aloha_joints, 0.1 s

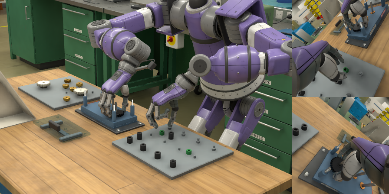R joints 106 15 -88 103 41 -89 86, 521 56 48, 0 0 -100, 100 1 0, 49, tips 15 13 124, 24 77 125, 6 77 125, -10 44 55. L joints 92 78 -73 124 68 -49 21, 468 239 52, 2 -1 -100, -87 50 -3, 31, tips 15 -24 125, 24 -70 126, 6 -70 125, -10 -40 66. Torso joints 403. Base. Camera 1408 1311 662, -59 -73 -34, -78 63 1
[1.613, 1.354, -1.281, 2.156, 1.184, -0.855, 0.364, 0.33, 0.015, -0.024, 0.125, 0.024, -0.070, 0.126, 0.006, -0.070, 0.125, -0.010, -0.040, 0.066, 1.855, 0.265, -1.536, 1.793, 0.719, -1.555, 1.504, 0.51, 0.015, 0.013, 0.124, 0.024, 0.077, 0.125, 0.006, 0.077, 0.125, -0.010, 0.044, 0.055, 0.403, 0.000, 0.000, 0.000]

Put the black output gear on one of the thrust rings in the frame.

[1.615, 1.354, -1.280, 2.157, 1.185, -0.856, 0.363, 0.33, 0.015, -0.023, 0.125, 0.024, -0.070, 0.126, 0.006, -0.070, 0.125, -0.010, -0.040, 0.066, 1.856, 0.265, -1.535, 1.793, 0.722, -1.556, 1.503, 0.36, 0.015, 0.025, 0.123, 0.024, 0.072, 0.124, 0.006, 0.072, 0.124, -0.010, 0.044, 0.055, 0.403, 0.000, 0.000, 0.000]
